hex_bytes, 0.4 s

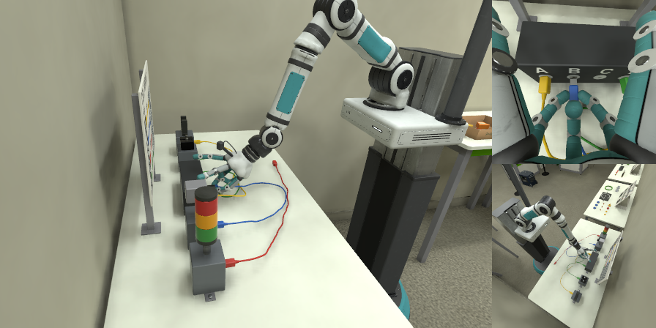R -77 543 889, -70 71 -12, 42 53 74, 90, tips 0 -125 122, 111 -36 130, 10 10 145, 12 -17 93, -13 -6 145. Base. Camera 597, 2 46 89, 100 -5 0

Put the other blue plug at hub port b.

8137DD825800800800852800800800800800800800800800800800800800800800800800800
